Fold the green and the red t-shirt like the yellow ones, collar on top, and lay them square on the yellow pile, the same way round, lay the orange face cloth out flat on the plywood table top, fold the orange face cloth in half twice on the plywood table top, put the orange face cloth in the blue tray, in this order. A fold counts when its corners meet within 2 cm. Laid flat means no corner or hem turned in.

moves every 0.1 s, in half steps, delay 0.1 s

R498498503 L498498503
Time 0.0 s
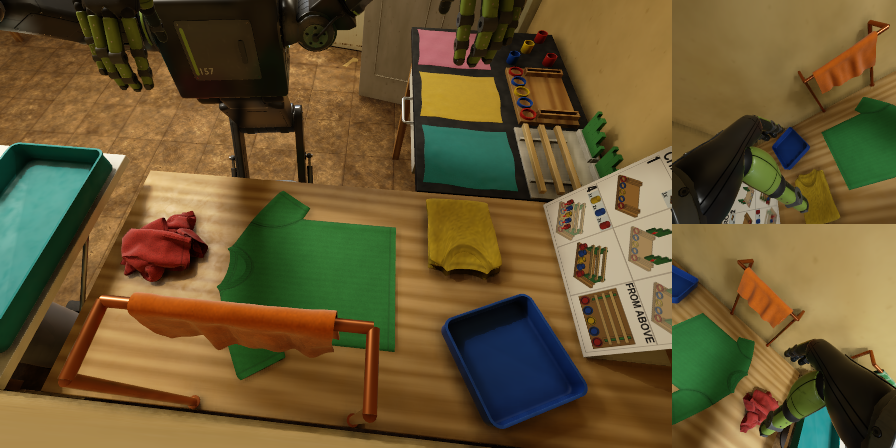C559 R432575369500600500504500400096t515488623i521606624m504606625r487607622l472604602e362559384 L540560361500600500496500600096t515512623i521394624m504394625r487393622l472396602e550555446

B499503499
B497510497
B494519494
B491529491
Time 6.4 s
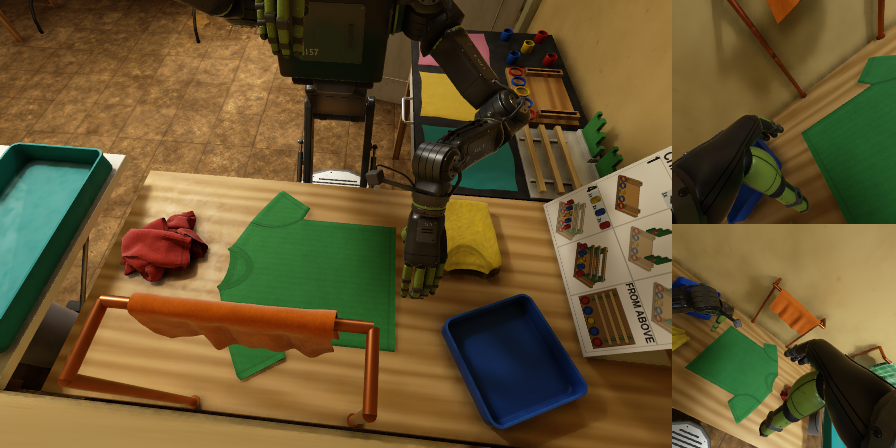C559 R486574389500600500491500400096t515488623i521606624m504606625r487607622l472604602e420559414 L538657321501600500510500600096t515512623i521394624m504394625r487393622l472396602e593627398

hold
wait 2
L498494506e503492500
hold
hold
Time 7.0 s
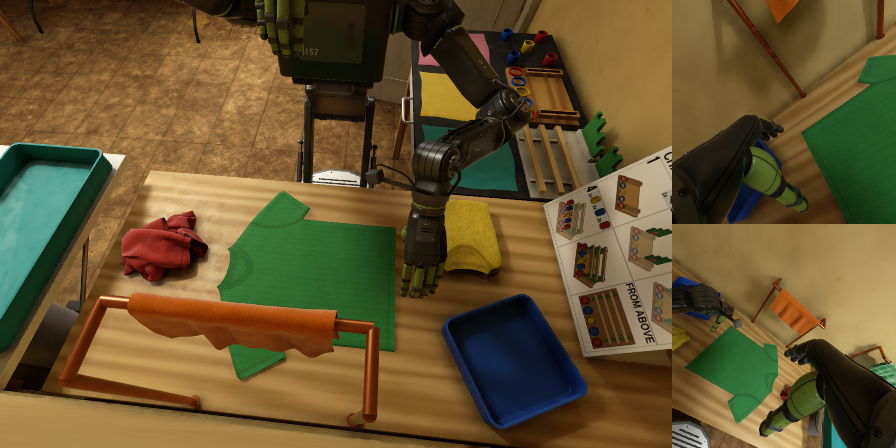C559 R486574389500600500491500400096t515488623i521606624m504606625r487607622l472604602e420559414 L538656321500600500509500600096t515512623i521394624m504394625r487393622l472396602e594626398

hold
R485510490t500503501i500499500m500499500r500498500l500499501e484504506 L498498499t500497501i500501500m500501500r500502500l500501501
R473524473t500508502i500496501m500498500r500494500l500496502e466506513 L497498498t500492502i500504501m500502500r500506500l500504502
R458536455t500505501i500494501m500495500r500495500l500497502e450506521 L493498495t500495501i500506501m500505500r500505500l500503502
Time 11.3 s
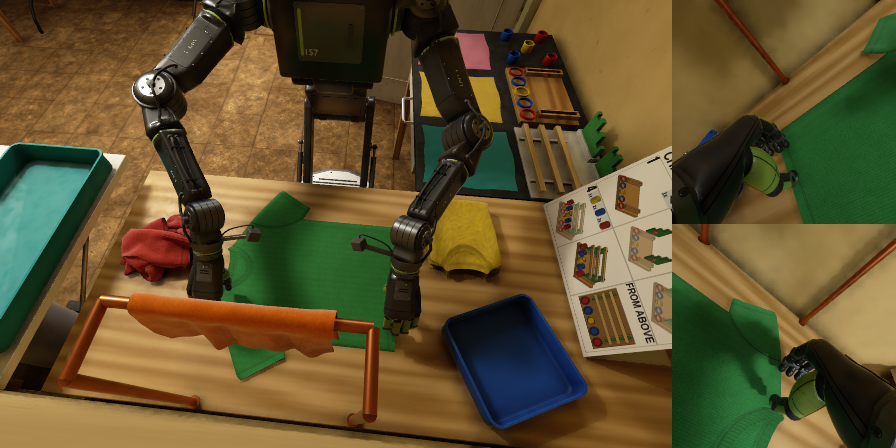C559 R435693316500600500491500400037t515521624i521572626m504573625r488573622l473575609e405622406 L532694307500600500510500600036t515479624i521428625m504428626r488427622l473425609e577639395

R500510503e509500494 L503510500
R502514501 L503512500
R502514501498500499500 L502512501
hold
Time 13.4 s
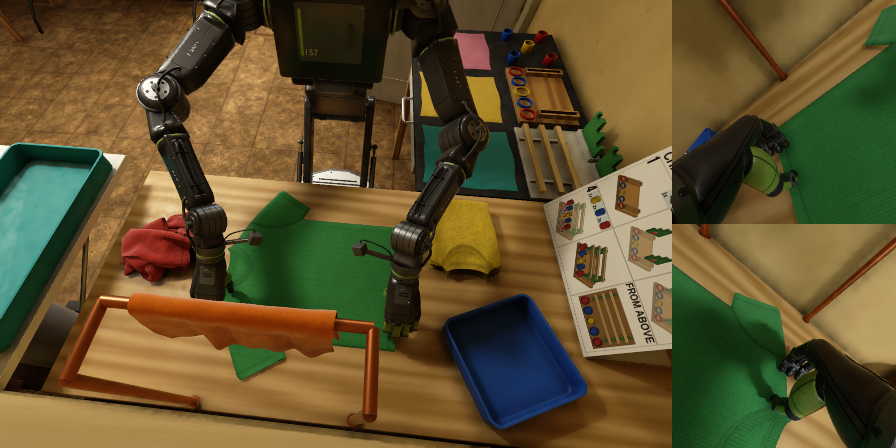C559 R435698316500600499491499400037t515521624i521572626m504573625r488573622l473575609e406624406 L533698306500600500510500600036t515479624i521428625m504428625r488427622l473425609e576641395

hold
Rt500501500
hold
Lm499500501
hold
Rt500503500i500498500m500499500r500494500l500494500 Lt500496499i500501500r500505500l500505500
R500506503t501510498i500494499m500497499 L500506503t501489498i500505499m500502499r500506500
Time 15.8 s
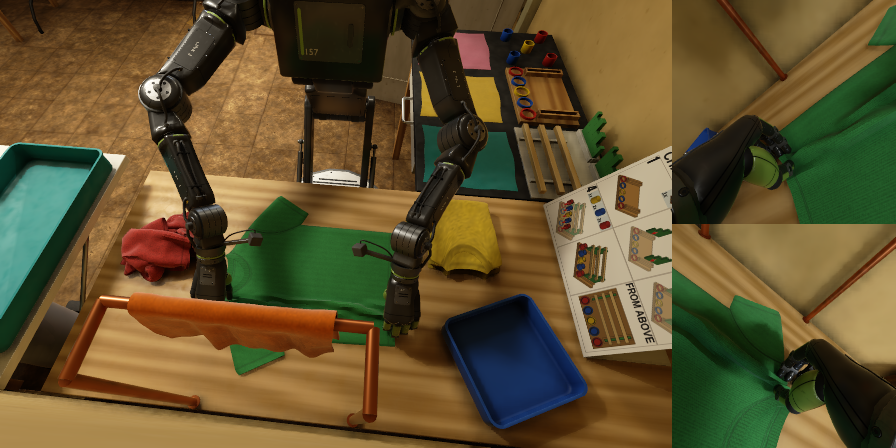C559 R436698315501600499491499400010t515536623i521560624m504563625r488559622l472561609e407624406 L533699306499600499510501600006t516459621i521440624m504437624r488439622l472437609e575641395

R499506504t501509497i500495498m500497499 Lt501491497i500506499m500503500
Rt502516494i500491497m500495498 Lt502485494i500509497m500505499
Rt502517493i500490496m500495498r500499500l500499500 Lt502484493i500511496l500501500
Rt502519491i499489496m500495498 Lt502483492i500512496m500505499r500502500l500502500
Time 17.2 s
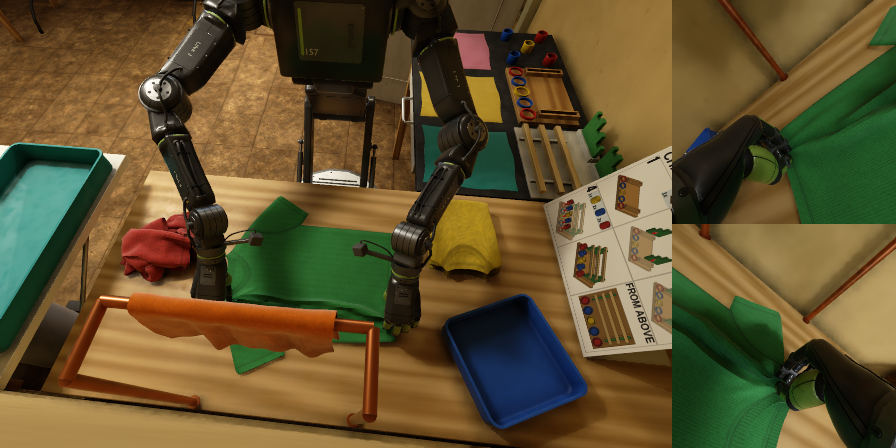C559 R435698315501600499491499400001t516542622i521557625m505558624r488555622l472556609e407625406 L533698306499600499510501600000t517454621i521441625m504443623r488445622l472443609e575641395

Ri499485494m500493497r500499500 Lr500501500
Rt502524489i498484494m500493497r500499500
R501508506r500499500 L499506504
R499500504504500501500m500492497 L501498506m501505499
R497488505t503525488r500499500l501499500 L501484506
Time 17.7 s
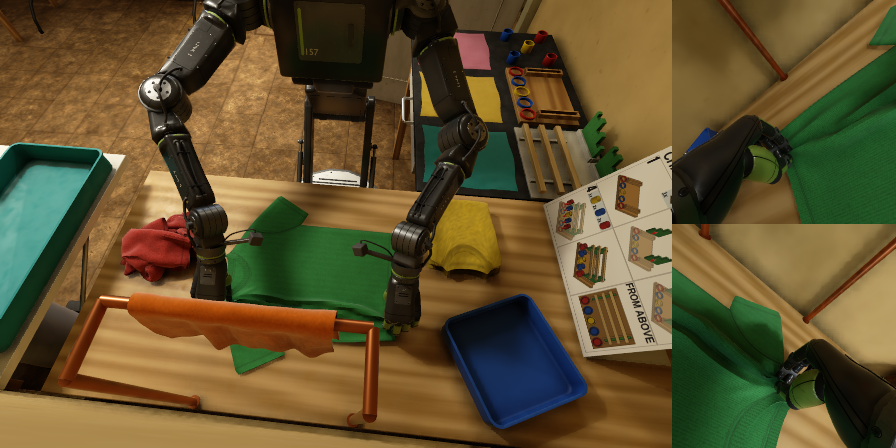C559 R435698316501600500491500400000t516542622i521558625m504557625r488553622l472555609e407624406 L533698306500600500510500600000t517453621i522441625m504444623r488446622l472444609e576641395

R498470503i499483493r500499500 L502466504501500498500l500501500
R499452504502500501500i499482493l500498500 L502450501i498517494m500505498r500501500
R499444504r500499500 L502444504t502480490
R499444504 L502444504
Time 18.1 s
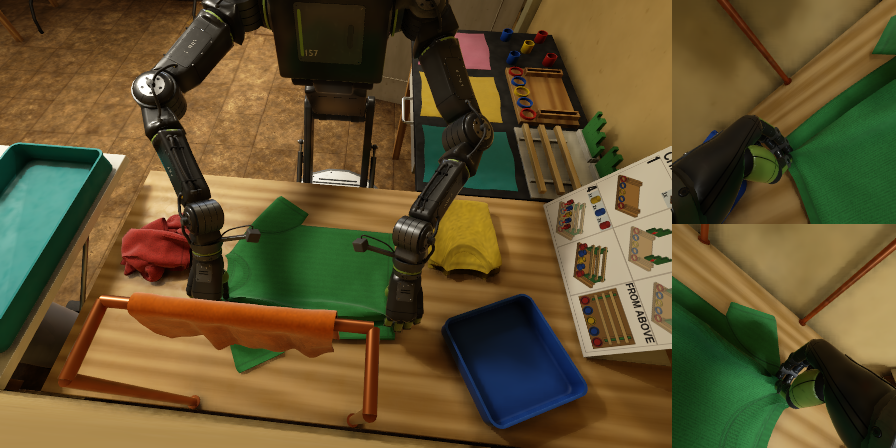C559 R435690316500600501491501400000t516543623i520558626m504557625r488552622l472553609e404620406 L533690306500600500510500600000t517454621i522441626m504445624r488446622l472444609e578638395

R499446502497500500500t503525487m501492496r500499500 L503446502498500499500t502479489i498518493m500505498l500501500
R498450499496500499500e493474500 L503448500496500499500r500501500
R498450499494500501500 L501446498494500501500t502478489
R502452501494500501500 L502450501494500501500
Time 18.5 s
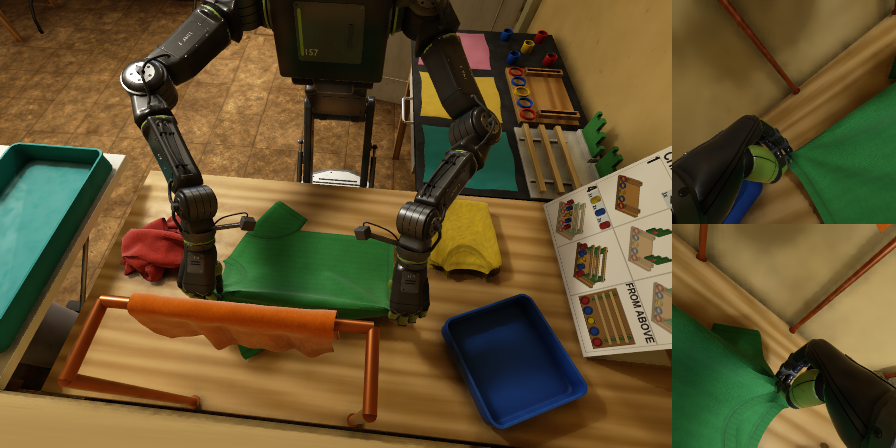C559 R435679315500600498491498400000t516543623i520558626m505557625r488551622l472553609e401614407 L534678306500600498509502600000t517454621i521441626m504445624r488447622l472445609e581634394

R500460503494500501500 L500460503494500501500
R499468502494500501500 L500470503494500501500m501505498r500501500l500501500
R499482502 L500484503i499519492
R500492503
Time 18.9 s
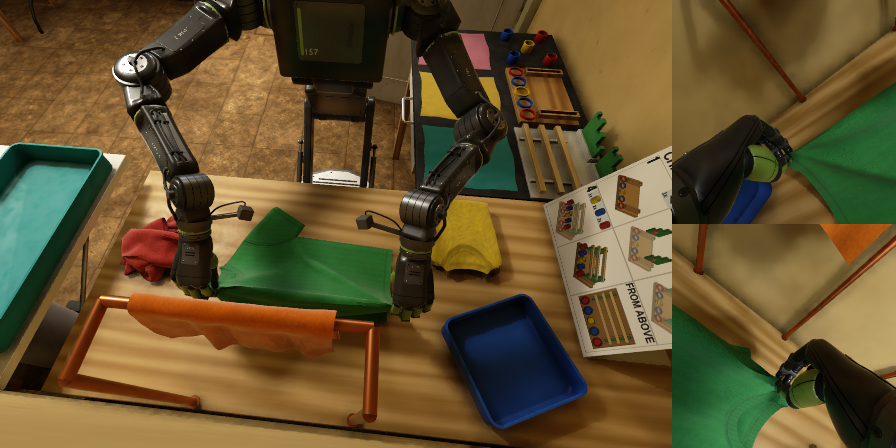C559 R435673315499600495491495401000t516543623i520558626m505557625r488551622l472553609e399612408 L534672306500600494509506599000t517453622i522440626m504445624r488448622l472446609e583633394

Lm500506497
R502498501
hold
hold
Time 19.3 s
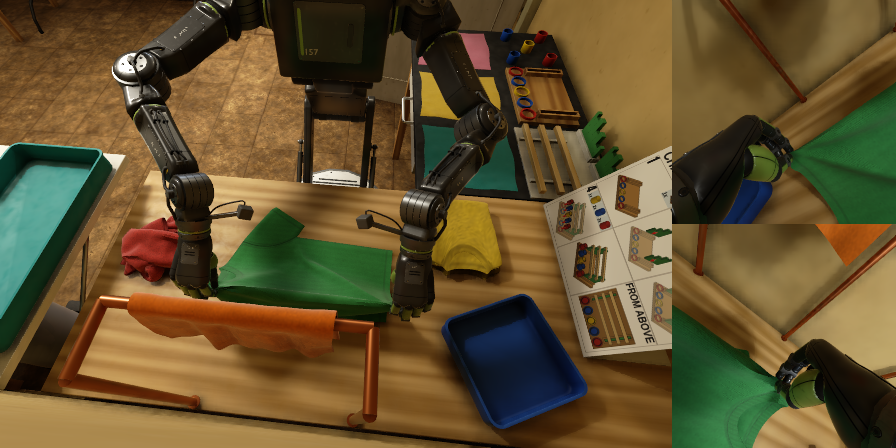C559 R435673315499600495491495401000t516543623i520558626m505557625r488551622l472553609e399612408 L534672306500600494509506599000t518453622i523441626m504446624r488448622l472446609e583633394

hold
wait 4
R499486502497500500500 L500486500497500500500
R497472500496500499500 L500474497496500499500
R497458498493500500500 L501458496494500501500
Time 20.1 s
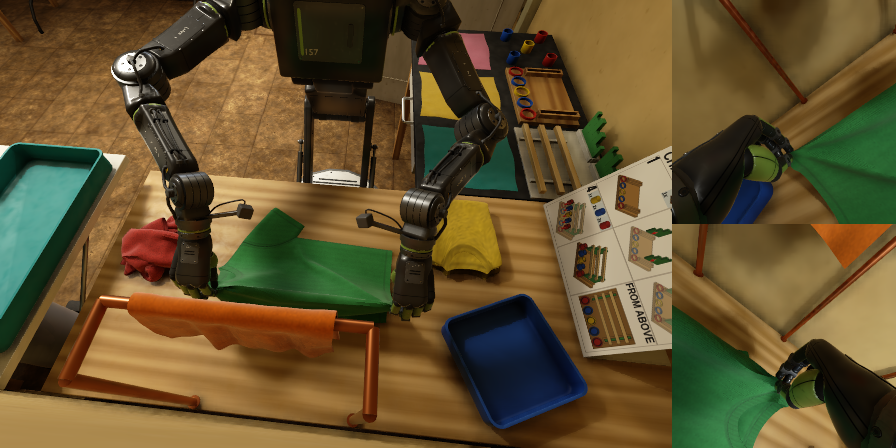C559 R435670315499600493491493401000t516543623i520558626m505557625r488551622l472553609e399611408 L534670305500600493510507599000t518453622i523441626m504446624r488448622l472446609e583632394

R497450493493500500500 L501450496493500500500
R500446493493500500500 L502446494493500500500e505476493
R502446494492500501500e501476498 L501446496492500501500e502482494
R502446494492500501500 L501448496492500501500e502480494
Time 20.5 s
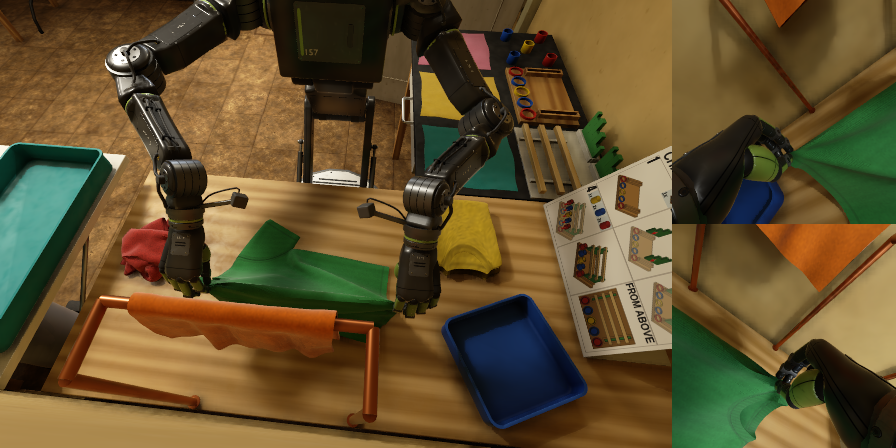C559 R434660313499599487491487401000t516543623i520558626m505557625r488551622l472553609e397607409 L534659303499599487509513599000t518453622i523441626m504446624r488448622l472446609e584628393

R502444494493500500500 L501448496494500501500
R499446494493500500500 L500446493494500501500
R499444494492500501500 L500446493492500501500
R499444494493500503500 L499446494492500501500
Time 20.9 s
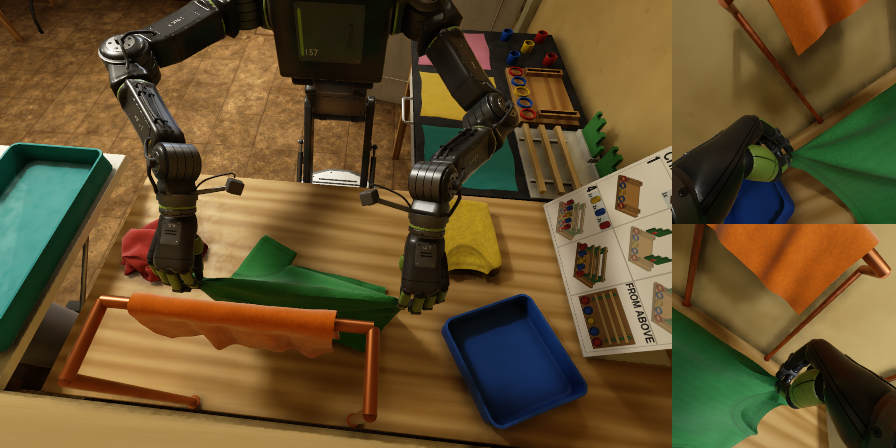C559 R435648310499598482491481402000t516543623i520558626m505557625r488551622l472553609e397602410 L534648301498598482509518598000t518453622i523441626m504446624r488448622l472446609e584624392

R498446496494500501500 L500444497493500500500
R500444497493500500500 L499444494493500500500
R500446497493502500500e504474501 L497446493493500500500
R499446494493500500500e506474499 L499446494493500500500
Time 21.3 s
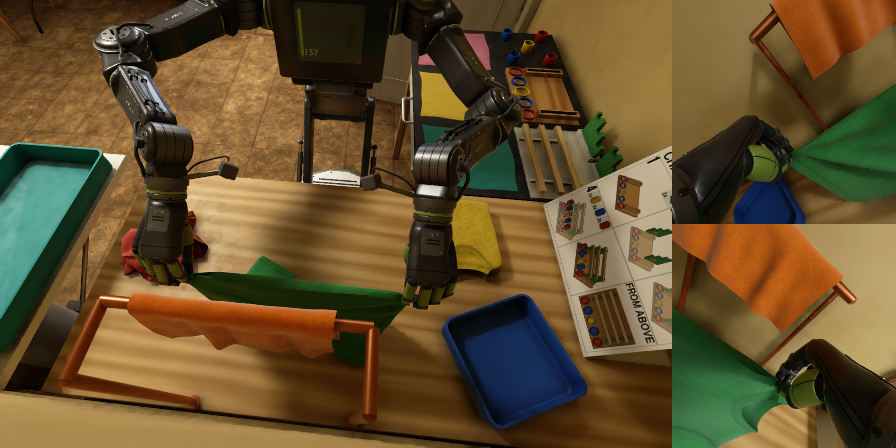C559 R434636309498597477491477403000t516543622i520558626m505557625r488551622l472553609e397598410 L533636299498597477509523597000t518453622i523441626m504446624r488448622l472446609e583620391

R501446496493500500500 L501444496494500501500
R498444496492500501500 L502442494492500501500
R498446496493500503500 L501448496493500500500
R498444496494500501500 L501444496493500500500
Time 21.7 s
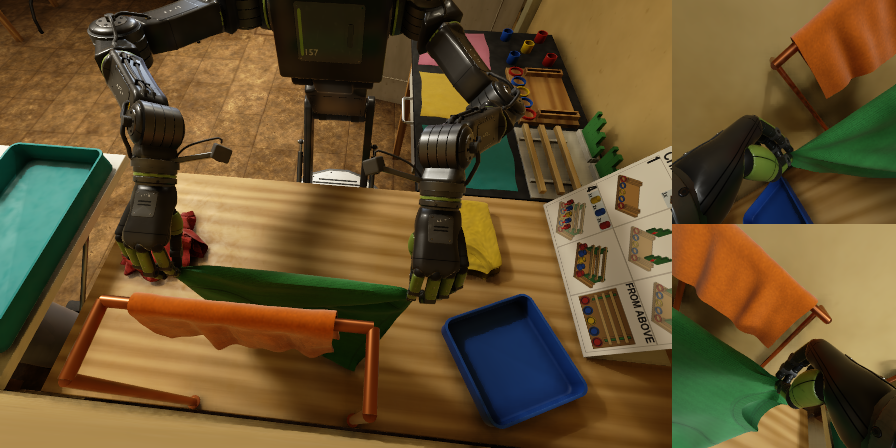C559 R434625307497596472491472405000t516543622i520558626m505557625r488551622l472553609e397594410 L534625297498596472509528595000t518453622i523441626m504446624r488448622l472446609e582615389

R501446496493500500500 L501444496494500501500
R501446496493500500500 L501444496493500503500
R500448497494500501500 L501446496492500501500
R498456499494500501500 L501456498
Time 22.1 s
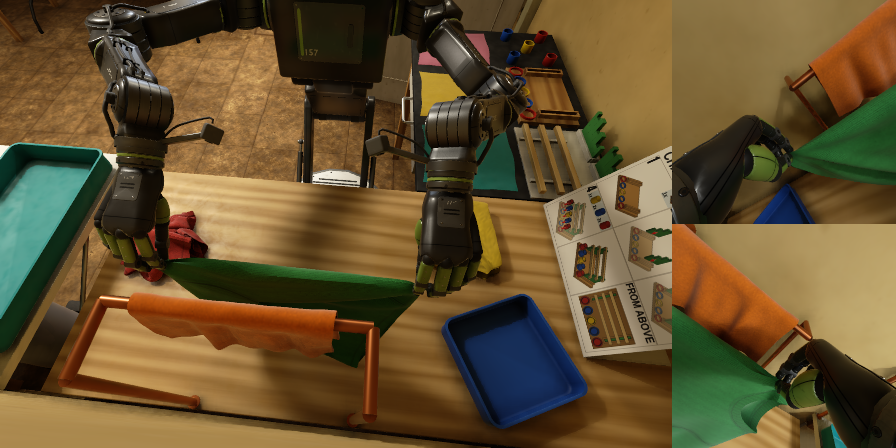C559 R434613305497594467491467406000t516543622i520558626m505557625r488551622l472553609e398590410 L533613295497594467509533594000t518453622i523441626m504446624r488448622l472446609e581610388

R500468500 L500468500497500500500e493476495
R499482502e507490497 L500482500497500500500e497486498
hold
hold
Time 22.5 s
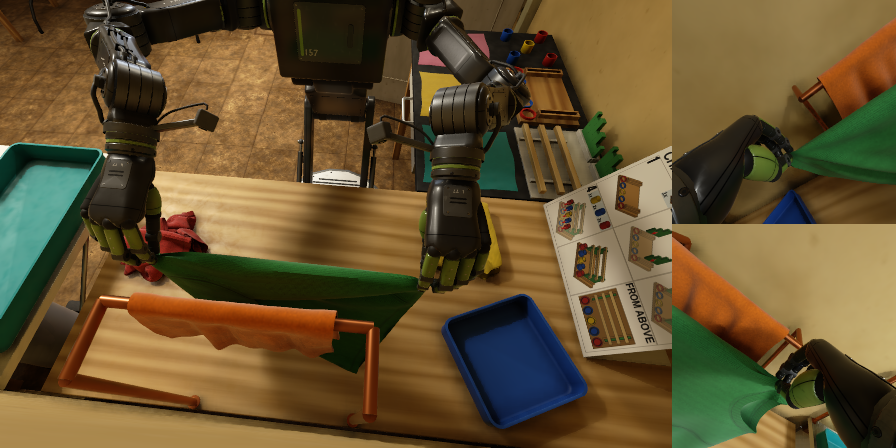C559 R433609305497594466491466406000t516543622i520558626m505557625r488551622l472553609e399588410 L533609295497594465509535593000t518453622i523441626m504446624r488448622l472446609e580607388

hold
hold
hold
hold
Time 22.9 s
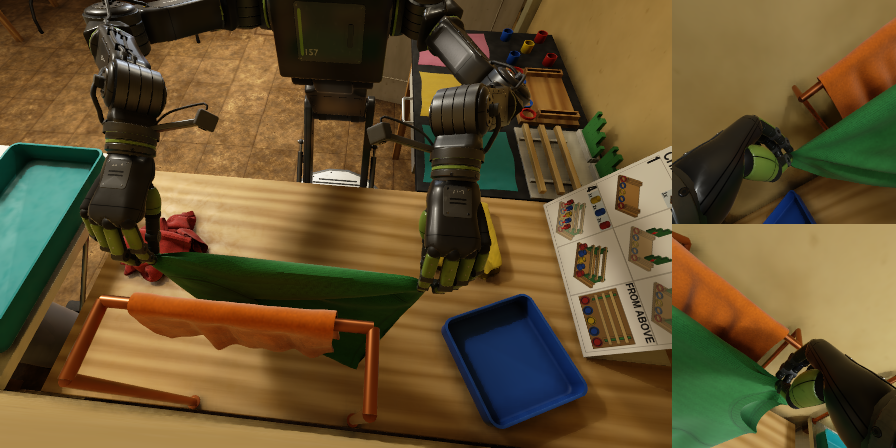C559 R433609305497594466491466406000t516543622i520558626m505557625r488551622l472553609e399588410 L533609295497594465509535593000t518453622i523441626m504446624r488448622l472446609e580607388

hold
hold
hold
hold
hold
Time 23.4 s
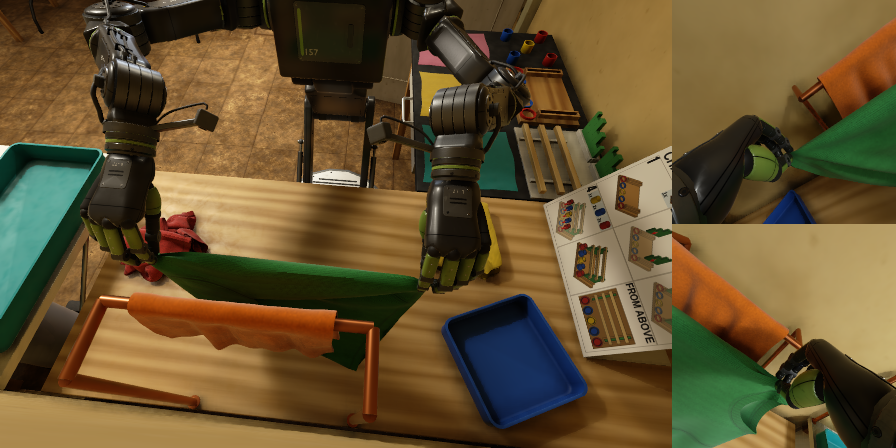C559 R433609305497594466491466406000t516543622i520558626m505557625r488551622l472553609e399588410 L533609295497594465509535593000t518453622i523441626m504446624r488448622l472446609e580607388

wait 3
R499504494 L499504494
R497512483 L495514487
R499528484 L495532487
R502540494 L497542493
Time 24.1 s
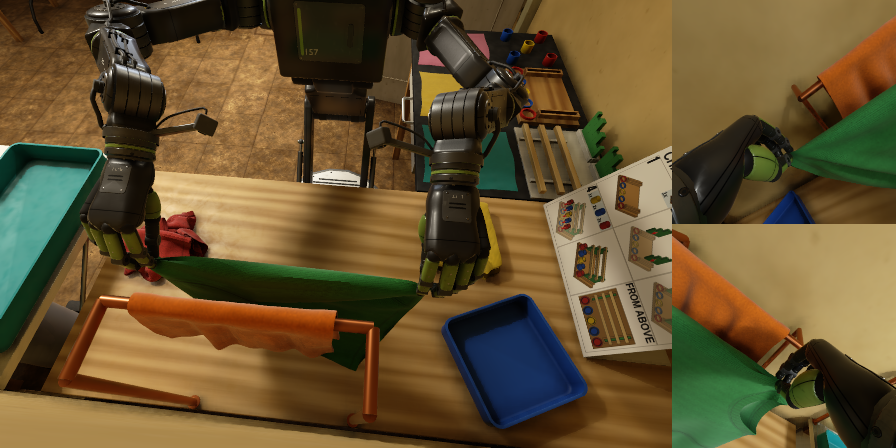C559 R433612303497594466491466406000t516543622i520558626m505557625r488551622l472553609e401590409 L533612293497594465509535593000t518453622i523441626m504446624r488448622l472446609e579608388

R503542517 L501542516500500500500
R502536538 L503536537
R505534548 L505536548
R505536548e474510519 L504536550
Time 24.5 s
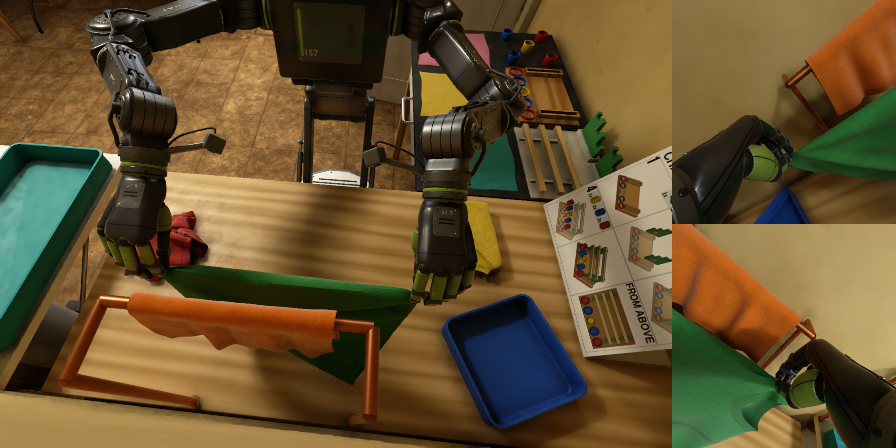C559 R434621307497594466491466407000t516543622i520558626m505557625r488551622l472553609e395594412 L533621296497594466509535593000t518453622i523441626m504446624r488448622l472446609e585615390

R505540545 L505540545
R504540542 L504542542
R503540541 L503542541503502500500e528520520
R501540543 L504542542
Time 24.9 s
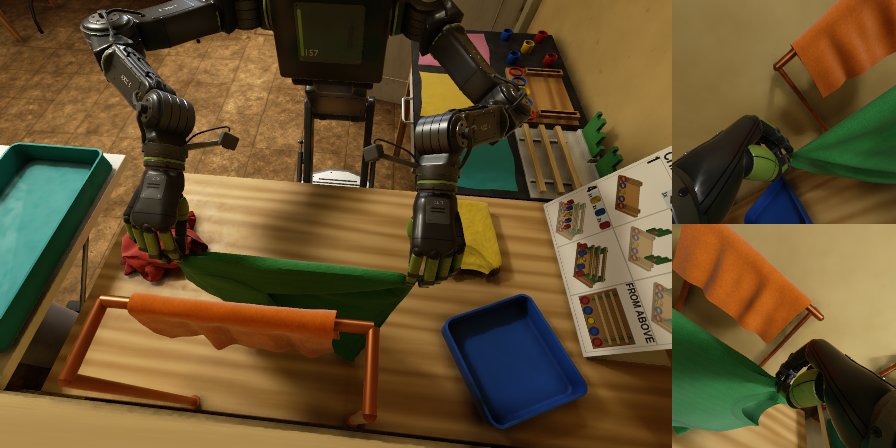C559 R435630316497594466491465407000t516543622i520558626m505557625r488551622l472553609e389597417 L534630306497594465509535593000t518453622i523441626m504446624r488448622l472446609e592622395

R503540544 L503540544
R505540545 L503540544
R504540542503500500500 L504542542
R503542541 L505542541
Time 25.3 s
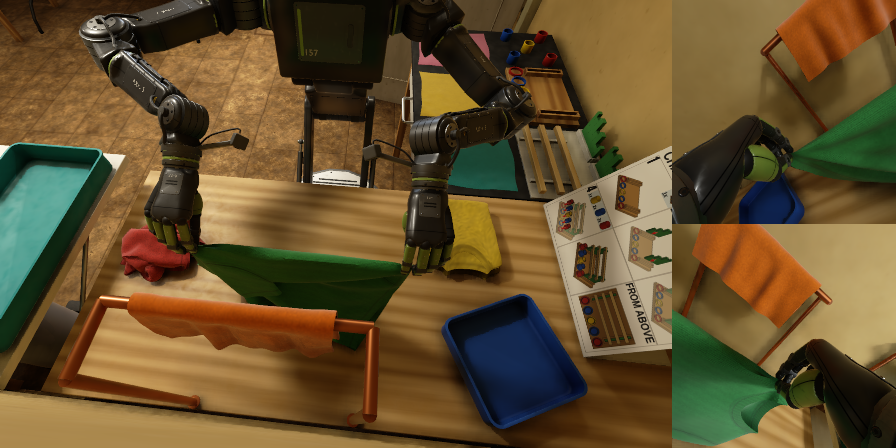C559 R435639325497594466491466407000t516543622i520558626m505557625r488551622l472553609e385601421 L535640315497594466510534594000t518453622i523441626m504446624r488448622l472446609e598627400

R504540542 L503542541503500500500
R504540542 L504540542
R506540543502500501500e489512512 L503538544
R506540543 L506538543502500501500
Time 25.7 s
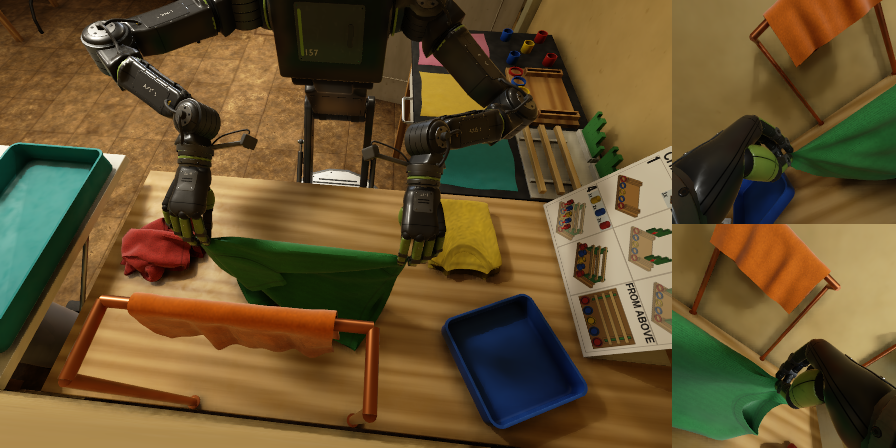C559 R436649334497594467491467406000t516543622i520558626m505557625r488551622l472553609e381605425 L536649324497594467510533594000t518453622i523441626m504446624r488448622l472446609e602632406

R507540542503500500500 L506540543
R504542542 L506540543503500500500e518510523
R501538543 L503538544e516508522
R501536543503500500500 L502536546
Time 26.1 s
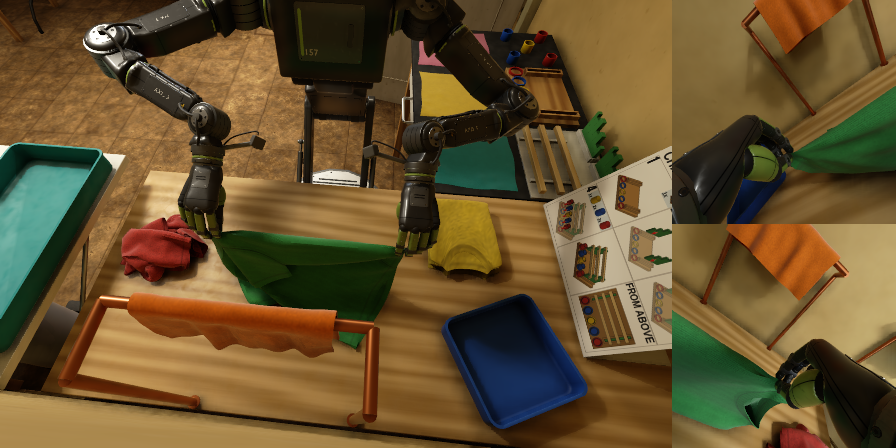C559 R437658343497595468491468406000t516543622i520558626m505557625r488551622l472553609e379609428 L537658333497595468509532594000t518453622i523441626m504446624r488448622l472446609e607634411

R502536546 L503536547503500500500
R502536546 L503538547
R502536546 L505538545
R505536545503500500500 L505538545503500500500
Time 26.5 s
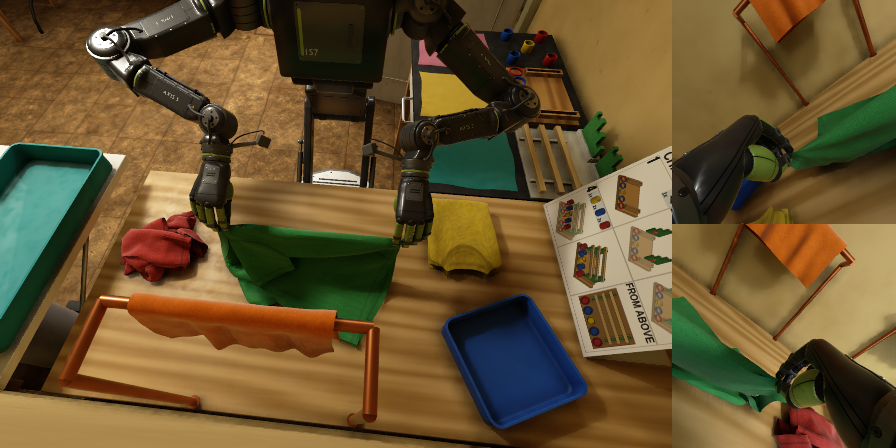C559 R438666352497595469491469405000t516543622i520558626m505557625r488551622l472553609e377614432 L537667343497595470510531595000t518453622i523441626m504446624r488448622l472446609e610637417

R503536547e493510513 L505538545
R502536546504500501500 L505536545503500500500
R505536545 L505534545503500500500
R506536546503500500500 L505534545506500499500
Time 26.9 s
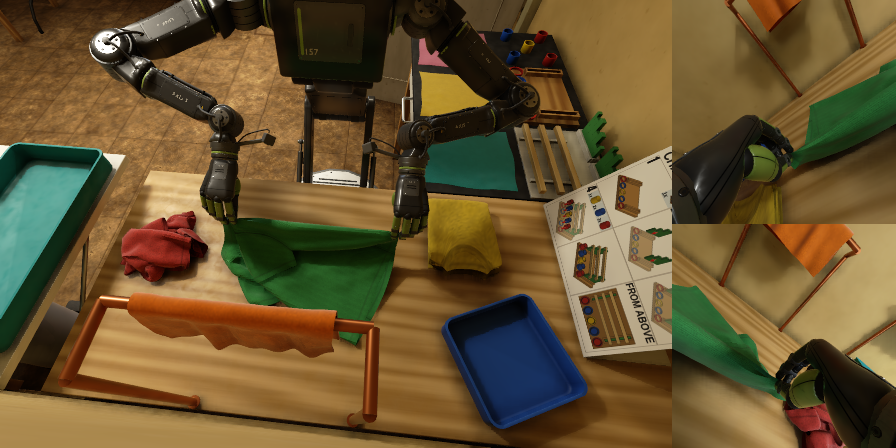C559 R439675362497596471491471405000t516543622i520558626m505557625r488551622l472553609e376617435 L538675353497596471510529595000t518453622i523441626m504446624r488448622l472446609e613640423

R505534548503500500500 L505534548
R506532551504500501500 L504532550503500500500
R504532550504500501500 L503532551503500500500e512502521
R504530550504500498500 L503532551504500501500
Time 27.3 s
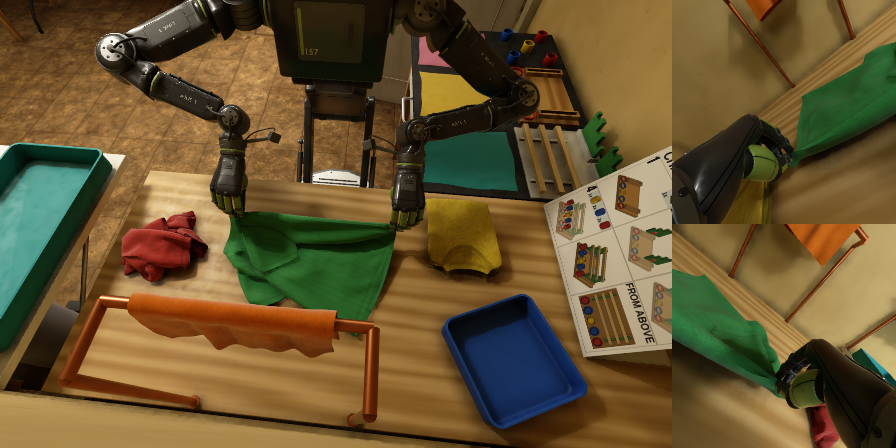C559 R440682373497596474491474404000t516543622i520558626m505557625r488551622l472553609e375621438 L539683363498597474510526596000t518453622i523441626m504446624r488448622l472446609e615641428

R504528552504500498500 L506528551504500501500
R503526554504500501500e496510512 L507526552503500500500
R506524553e499512509 L506526553503500500500
R506522553503500500500e499514512 L506526553504500498500
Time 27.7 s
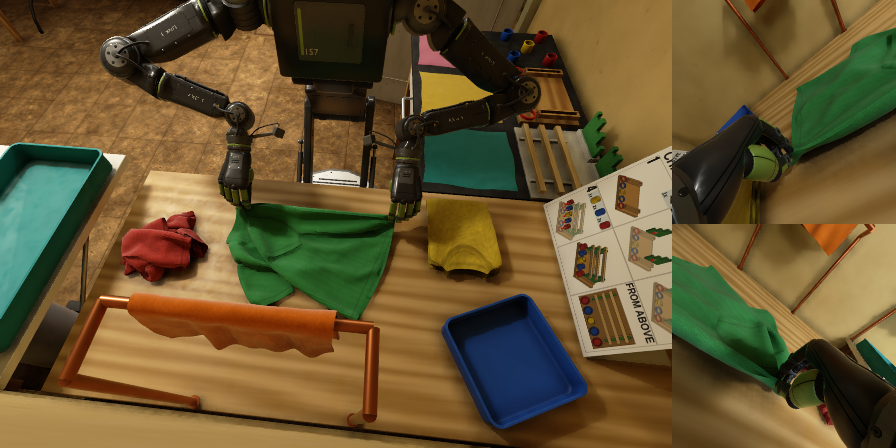C559 R441689384498597476491476403000t516543622i520558626m505557625r488551622l472553609e374624441 L541690374497597476510524597000t518453622i523441626m504446624r488448622l472446609e618641434

R505524555504500501500e498516513 L506522553504500498500
R505522555e499516512 L503516554503500500500
R503516544503500500500 L502512546
R502508531 L501508533503500500500
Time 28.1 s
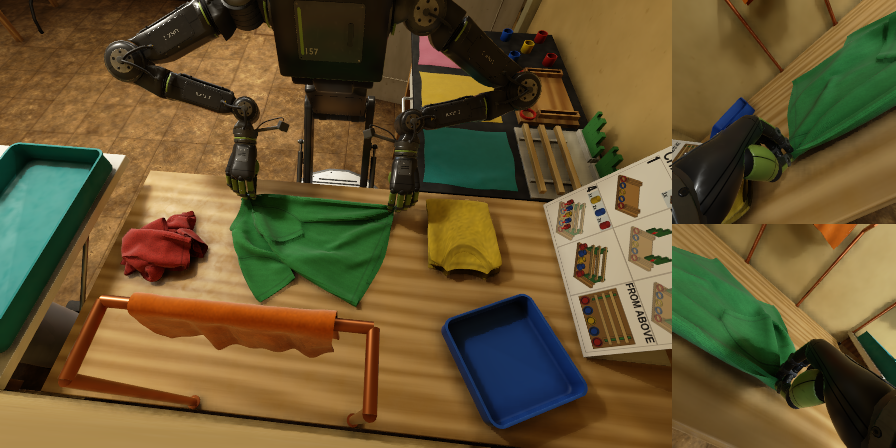C559 R442694395498598478491478403000t516543622i520558626m505557625r488551622l472553609e374627444 L542694386498598479510521597000t518453622i523441626m504446624r488448622l472446609e620642439

R500504517 L500502517
L501500506
hold
hold
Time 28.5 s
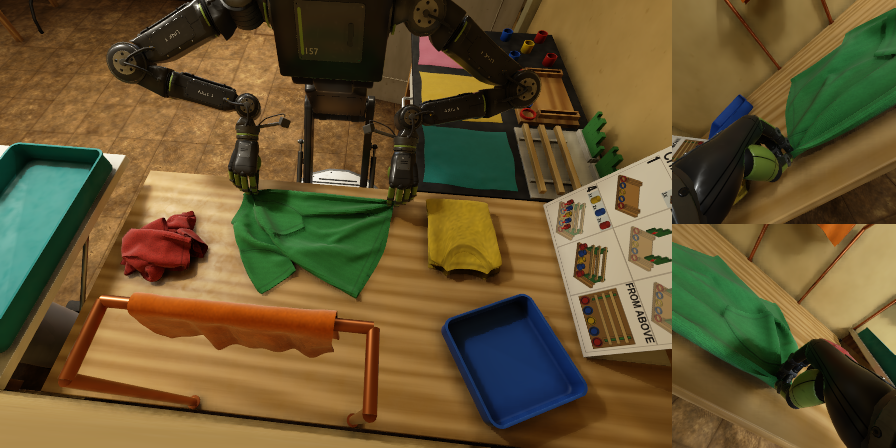C559 R442695398498598479491479403000t516543622i520558626m505557625r488551622l472553609e374628445 L542695389498598480510520597000t518453622i523441626m504446624r488448622l472446609e620642440

L500498500
hold
R500500500
L498498499
R500498500
R500498500
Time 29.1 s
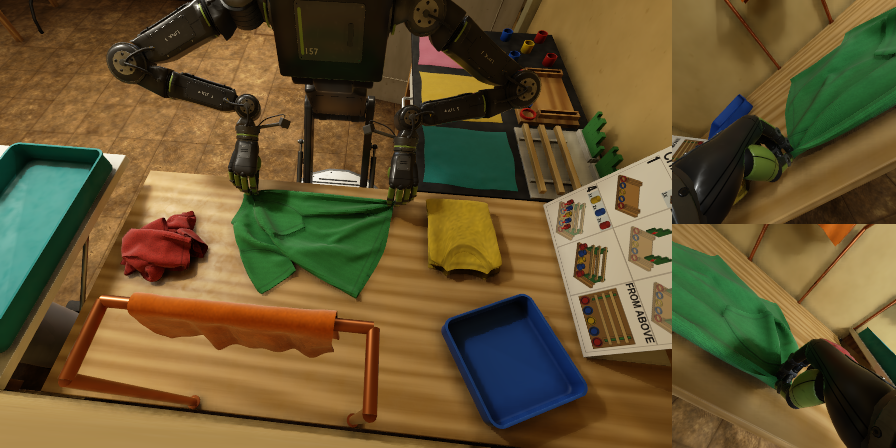C559 R442695398498598479491479403000t516543622i520558626m505557625r488551622l472553609e374628444 L542695389498598480510520597000t518453622i523441626m504446624r488448622l472446609e620642439

L502498501
hold
Rt503524489 Lt501480489i497518493m500504498r500499500
Rt501512495i500491496m500498498r499506500l500506501 Lt499492496i497510496m500498500r499494501l500494501
Rt500493500i500504499m499507500r500510500l499510501 Lt498511501i498498499m500490501r500490500l499489501
Rt499482501i500511499m499512500r500514500l500517500 Lt498522502i499491499m500487501r500487500l499485500
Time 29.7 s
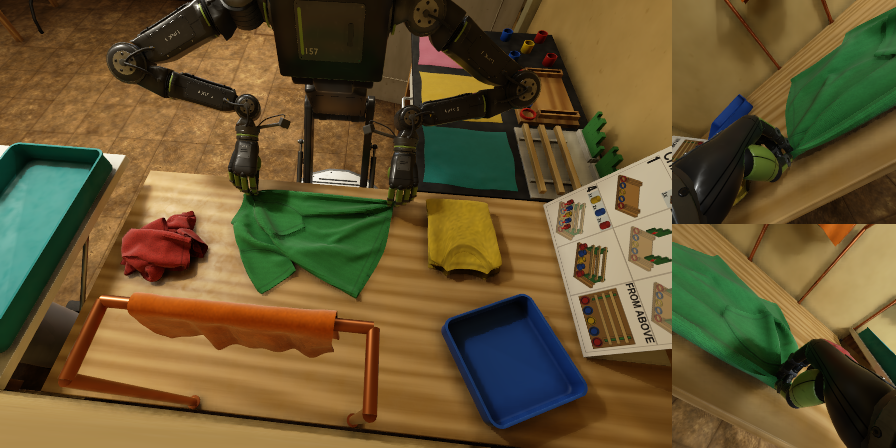C559 R442695398498598479491479403000t516543623i521558626m505558625r487554622l472556610e374628444 L542695389498598480510520597000t517453622i522440626m504445624r487445622l472444610e620642439

Rt499479502i500512500m500512501r501509500 Lt498524503i500489500m500486501r501491499l501488499
Rm500507501r500509500l501509499 Lt499516502m500492501r500491500
Rt500494501i500503500m500502500r500506500 Lt500506501i500497501m500497501l501496500
Rt500500501
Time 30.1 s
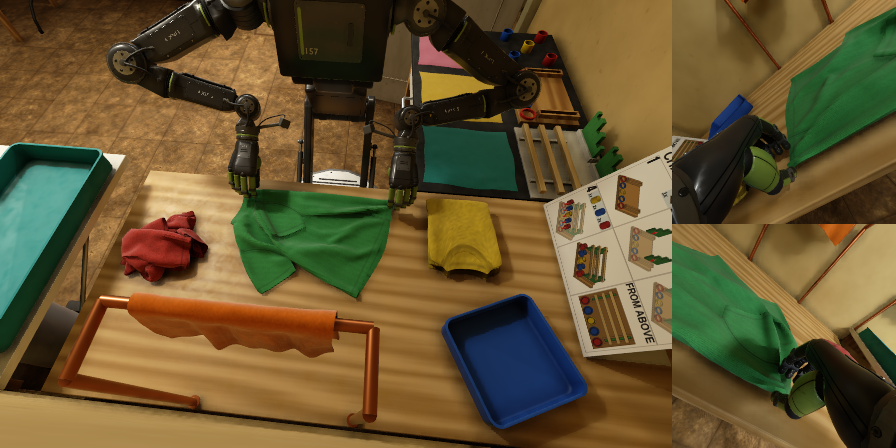C559 R442695398498598479491479403032t515523624i521570625m504570626r488567622l472571609e374628444 L542695389498598480510520597031t515476624i521430625m504430625r488433622l473430609e620642439

Rt500502500i500499500 Lt500499500i500501500
hold
hold
hold
R500486500503500500500 L502486501502500501500
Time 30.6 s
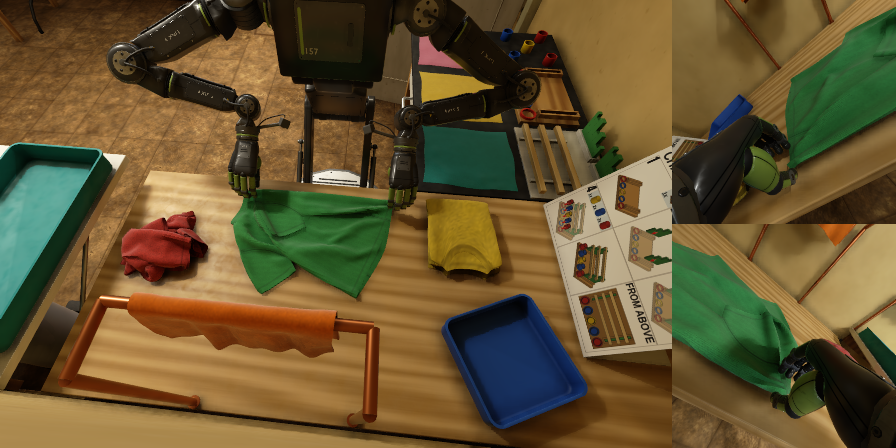C559 R442695398498598479491479403030t515525624i521569625m504569625r488570622l472572609e374628444 L542695389498598480510520597030t515476624i521431626m504431626r488431622l472428609e620642439

R497472498507500500500 L504472498507500500500
R495458489513500499500 L506458492513500499500
R499450477518500498500 L502450487516500499500
R508456464518500498500 L501458481516500499500
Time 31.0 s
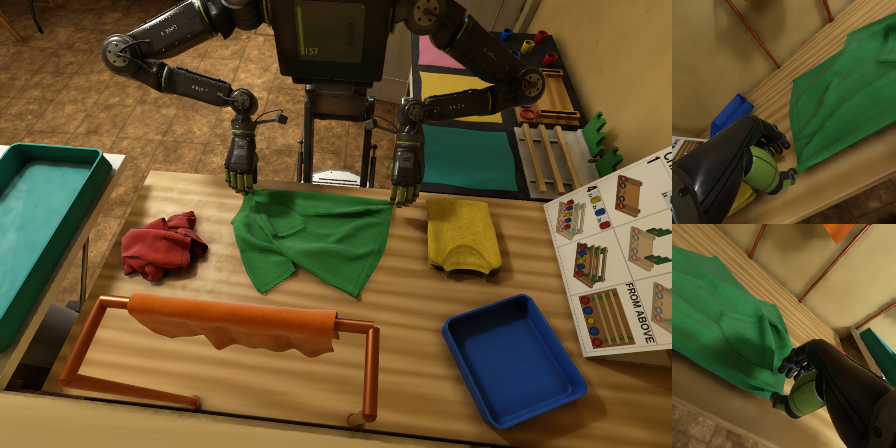C559 R442687396499599488490488401030t515525624i521569625m504569625r488570622l472572609e373622444 L543687387499599488510512599030t515476624i521431626m504431626r488431622l472428609e621638436

R515468452514500498500 L500472480516500499500
R520478445511500498500e519480452 L500482480511500498500
R520484445508500499500e522482452 L497486480507500500500
R521488446506500499500 L497488480506500499500
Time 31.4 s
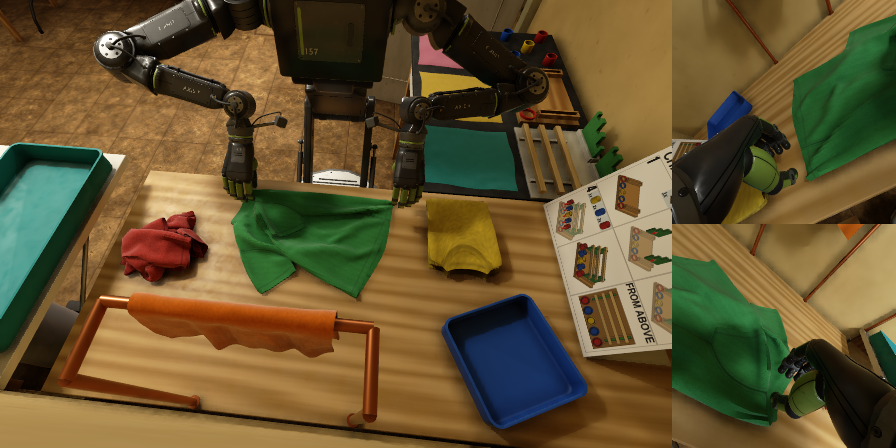C559 R445682384500600498490498400030t515525624i521569625m504569625r488570622l472572609e376618434 L542683383499600497510503599030t515476624i521431626m504431626r488431622l472428609e619636431

R523492447504500501500 L498490482504500501500
R523494447 L498494482503500500500
R522496449500500500500 L497496483
R519498457 L497496488500500500500
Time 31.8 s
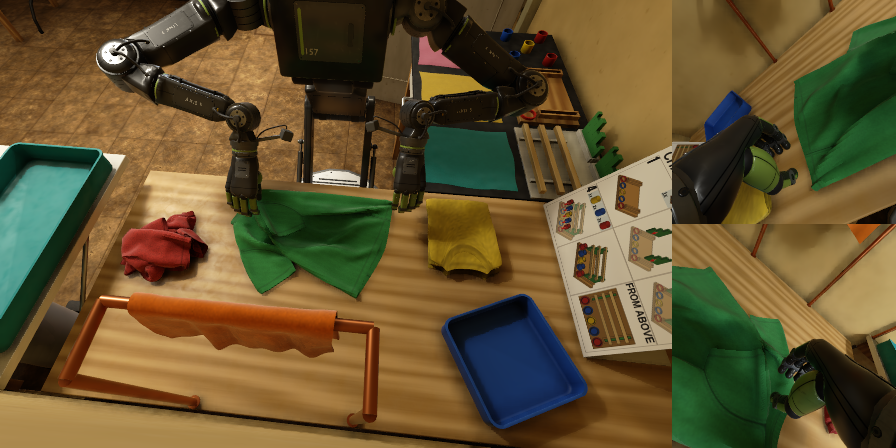C559 R450681372500600500490500400030t515525624i521569625m504569625r488570622l472572609e382618425 L542682379500600500510500600030t515476624i521431626m504431626r488431622l472428609e618637428

R512498469 L499496492
R506498485500500500500
L499498502500500500500
hold
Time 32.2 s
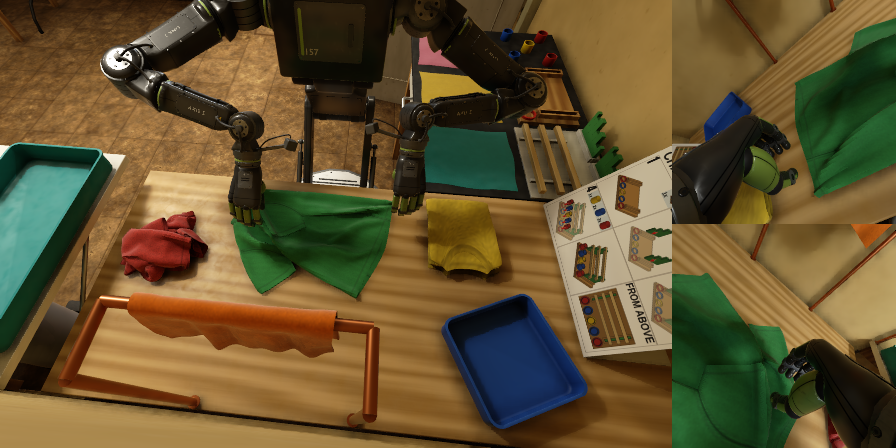C559 R452681368500600500490500400030t515525624i521569625m504569625r488570622l472572609e385618422 L542682377500600500510500600030t515476624i521431626m504431626r488431622l472428609e617637428

hold
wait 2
R502498501500492500500 L497498500
R504500501500484500500 L494500501
R507502500498476499500e494488505 L490502500
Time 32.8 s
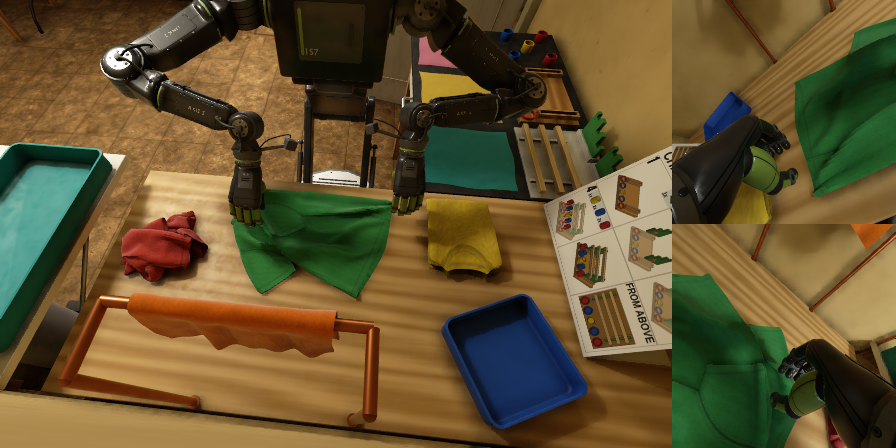C559 R452681368500600500494500400030t515525624i521569625m504569625r488570622l472572609e384618423 L541682377500600500510500600030t515476624i521431626m504431626r488431622l472428609e617637427

R512504501498470499500 L488506499
R512506501500466500500 L488510499
R512512501500466500500 L488514499
R512518501498466499500 L487520498
